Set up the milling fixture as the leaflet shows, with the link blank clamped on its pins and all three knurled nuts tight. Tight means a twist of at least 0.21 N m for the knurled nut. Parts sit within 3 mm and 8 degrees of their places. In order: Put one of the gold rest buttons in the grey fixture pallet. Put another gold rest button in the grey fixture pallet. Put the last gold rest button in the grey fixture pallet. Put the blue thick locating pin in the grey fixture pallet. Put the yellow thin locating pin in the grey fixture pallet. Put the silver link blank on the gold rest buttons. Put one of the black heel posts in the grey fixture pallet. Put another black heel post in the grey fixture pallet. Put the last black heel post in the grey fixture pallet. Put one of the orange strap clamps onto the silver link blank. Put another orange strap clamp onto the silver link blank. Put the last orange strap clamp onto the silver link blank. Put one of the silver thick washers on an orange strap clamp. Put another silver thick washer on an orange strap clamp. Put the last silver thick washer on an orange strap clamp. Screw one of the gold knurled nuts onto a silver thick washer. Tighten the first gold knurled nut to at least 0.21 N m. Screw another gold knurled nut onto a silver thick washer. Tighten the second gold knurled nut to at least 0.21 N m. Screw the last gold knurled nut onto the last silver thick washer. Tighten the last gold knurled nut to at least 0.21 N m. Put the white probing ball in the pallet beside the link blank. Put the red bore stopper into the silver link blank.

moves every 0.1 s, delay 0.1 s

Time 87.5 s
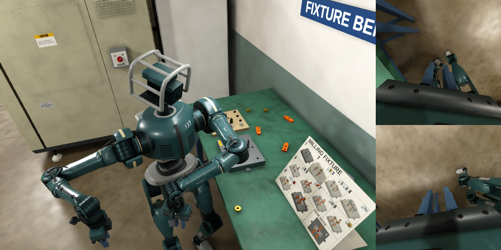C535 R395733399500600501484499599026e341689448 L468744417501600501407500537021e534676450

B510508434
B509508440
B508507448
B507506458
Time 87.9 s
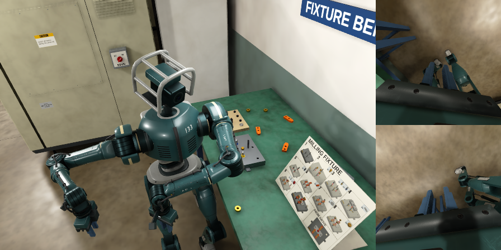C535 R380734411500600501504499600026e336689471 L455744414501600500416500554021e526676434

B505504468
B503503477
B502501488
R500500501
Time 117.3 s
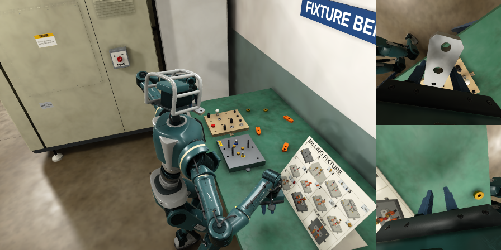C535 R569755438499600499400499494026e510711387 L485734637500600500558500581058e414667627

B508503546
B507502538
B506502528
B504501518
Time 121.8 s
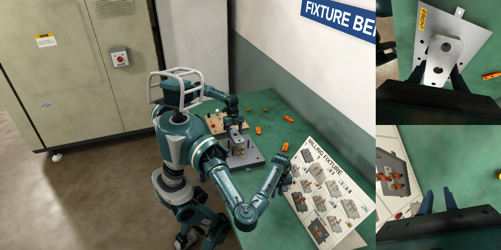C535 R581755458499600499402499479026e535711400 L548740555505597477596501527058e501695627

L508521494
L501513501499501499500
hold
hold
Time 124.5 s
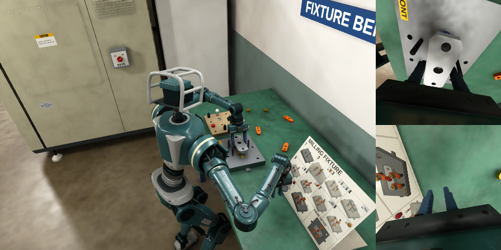C535 R581755458499600499402499479026e535711400 L552751550505596472598501520058e504703625

hold
hold
L499497499
hold
L499499499
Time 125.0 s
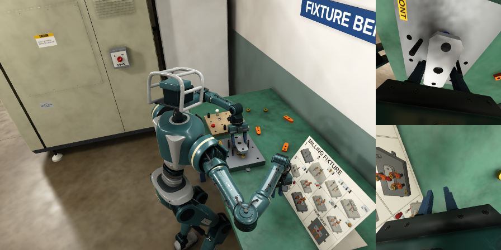C535 R581755458499600499402499479026e535711400 L552751550505596472598501520058e504703625

L499502500
hold
hold
L500499500
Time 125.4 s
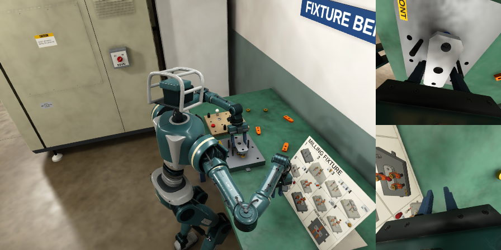C535 R581755458499600499402499479026e535711400 L552751550505596472598501520058e504703625

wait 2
L501495501
L502491501
L502495501500501500500
L501502500
L500504500
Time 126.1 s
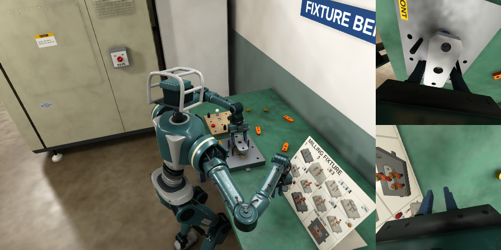C535 R581755458499600499402499479026e535711400 L553749550505596472598501519058e504702625

hold
hold
L500496500
L500492500
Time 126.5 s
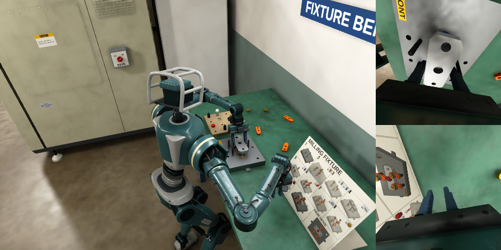C535 R581755458499600499402499479026e535711400 L553751550504596472598501519058e504703625

L500489500
L500489499
L500493499e500492501
Le499495501
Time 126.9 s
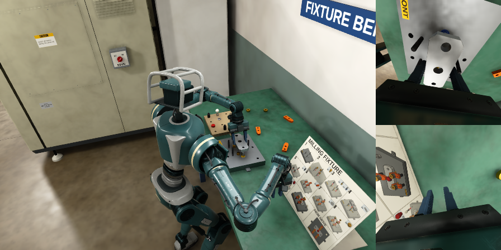C535 R581755458499600499402499479026e535711400 L553747550505596472598501519058e504701625

hold
L500498500
L499500500
L499504500501499500500
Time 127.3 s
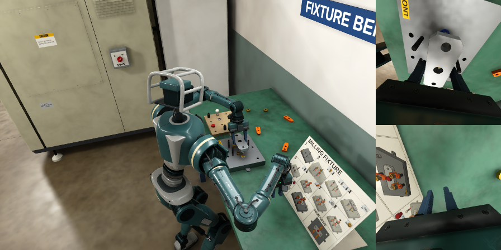C535 R581755458499600499402499479026e535711400 L553747550505596472598501519058e504700625

L499509501502499500500
L499509500
L498508500
L499506500
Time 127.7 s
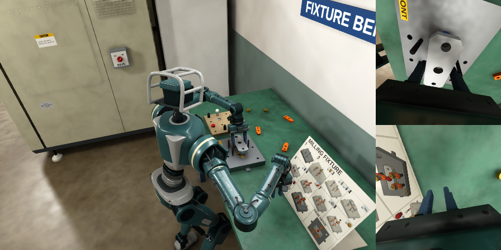C535 R581755458499600499402499479026e535711400 L552750550505596474598500520058e504701624

L500505501
L501503501
hold
hold
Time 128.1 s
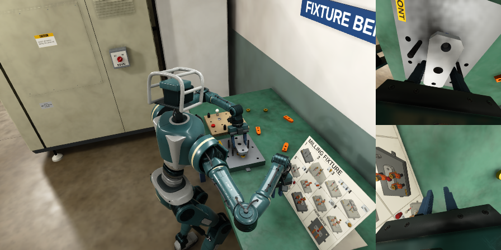C535 R581755458499600499402499479026e535711400 L552753550505596474598500520058e504703624

hold
L499503500
L499507499
L499508499
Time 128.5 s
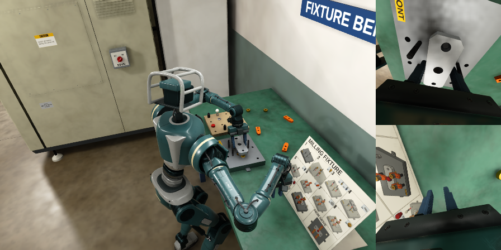C535 R581755458499600499402499479026e535711400 L552754550505596474598500520058e504703624

L500506499500500500514
L500503500500500500507
hold
hold
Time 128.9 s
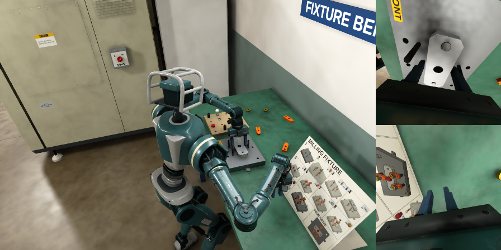C535 R581755458499600499402499479026e535711400 L552756550505596474598500520065e504704624

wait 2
L500487500
L499473502501500501500
L496461508502501501500
L493460516503503501469
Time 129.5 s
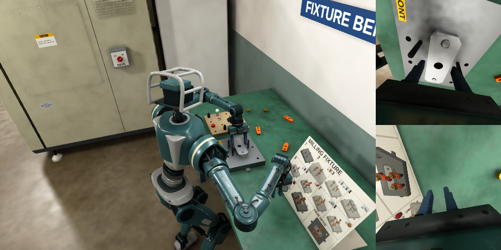C535 R581755458499600499402499479026e535711400 L552751551504597475598501520065e504702624

L487470532503504500500e480480517
L481485545503504500500
L478496552504503501500
L478499552504503501500
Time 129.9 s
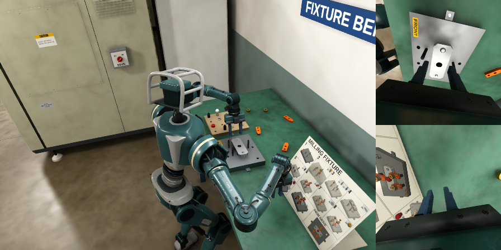C535 R581755458499600499402499479026e535712400 L547739563503598478599500515044e497694631

L477501552504504501500
L476502552504504501500
L477502552504504501500
L477502553504504501500
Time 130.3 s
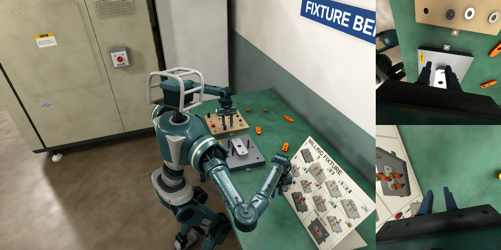C535 R581755458499600499402499479026e535712400 L538739585501599484599500510034e480695641

L476501552504504500500e458500511
L475500553504503500500e456499509
L476499552504503501500e459497506
L477500554504503501500
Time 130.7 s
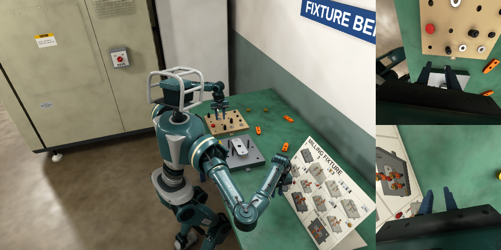C535 R581755458499600499402499479026e535711400 L528739607501599489600500505034e462696647

L478499553504504500500
L476500553504504500500
L476500552504504500500
L477503551504503500500
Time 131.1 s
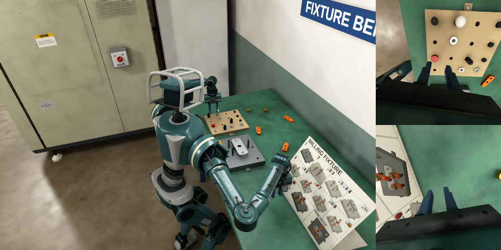C535 R581755458499600499402499479026e535711400 L519739629500600494600500500034e446696648

L481513543504503500500
L485524533503503501500
L493527519502502501500
L498523508502501500500
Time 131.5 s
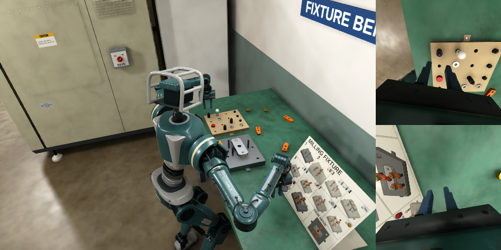C535 R581755458499600499402499479026e535711400 L511744647500600498600500495034e437698647

L500513501
L500504500
hold
hold
L504504500
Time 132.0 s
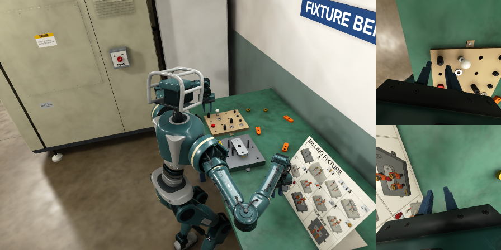C535 R581755458499600499402499479026e535711400 L511750650500600500600500494034e436700647

L507509501
L505514501
L501516500
L500518500
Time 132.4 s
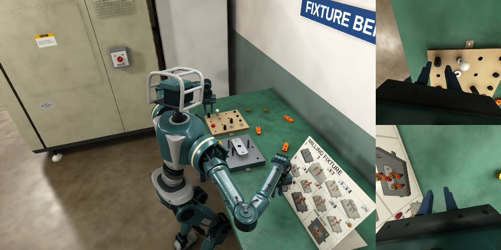C535 R581755458499600499402499479026e535711400 L512753650500600500600500494034e437701647

L500518500
L501515500
L501510500e500500500
L501505500e499498500
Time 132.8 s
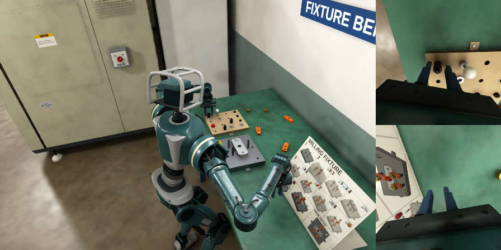C535 R581755458499600499402499479026e535711400 L512760650500600500600500494034e437703647

Le499499500
hold
L500499500500500500466
hold
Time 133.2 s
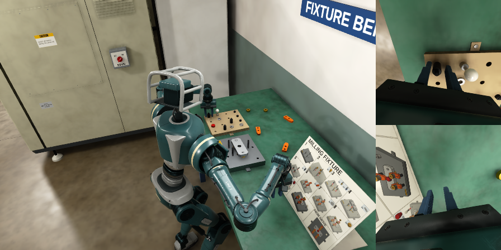C535 R581755458499600499402499479026e535711400 L513762650500600500600500494034e438702647

L500500500
hold
hold
hold
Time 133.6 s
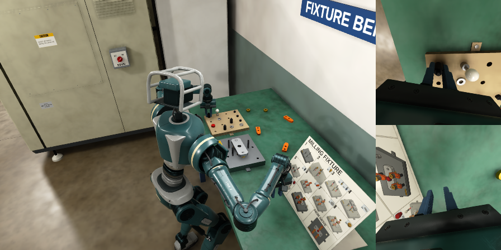C535 R581755458499600499402499479026e535711400 L512762650499600500600501494019e437702647

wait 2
L502488500
L502474500500501499500
L501459500500505499500
L500453497500509499500
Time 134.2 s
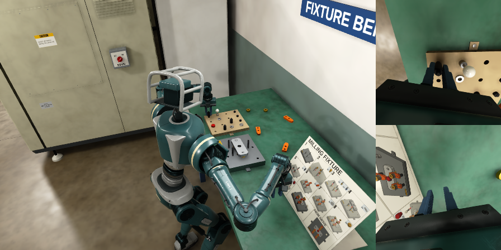C535 R581755458499600499402499479026e535711400 L512757650499600500600501493019e438701647

L501451488500512500500
L504456476500513501500e510487501
L508470463500514501500e512489502
L510483454500514500500e515493502
